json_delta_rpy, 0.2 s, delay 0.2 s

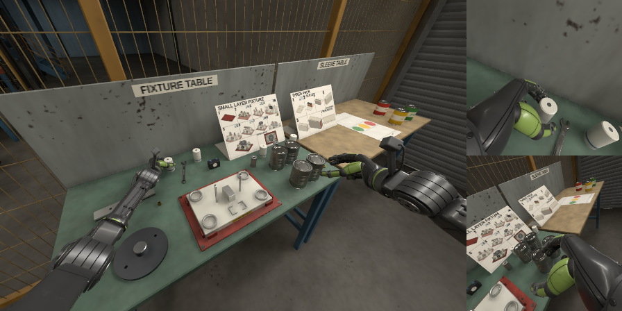R 514 -305 237, 56 60 -57, 74 -68 1, 65, tips 15 7 124, 23 86 125, 6 87 126, -10 40 66, -21 39 60. L 765 321 53, 75 -42 -52, -49 -87 -1, 46, tips 16 -16 125, 24 -76 125, 6 -76 126, -10 -40 66, -21 -39 59. Base. Camera 110 -1 582, 80 0 -60, 0 -100 0

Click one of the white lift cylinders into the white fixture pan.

{"left": {"grip": 0.37, "thumb": {"thumb_x": -0.1, "thumb_y": -2.9, "thumb_z": 0.0}, "index": {"index_x": 0.0, "index_y": 3.6, "index_z": 0.0}, "middle": {"middle_x": 0.0, "middle_y": -2.2, "middle_z": 0.1}}}
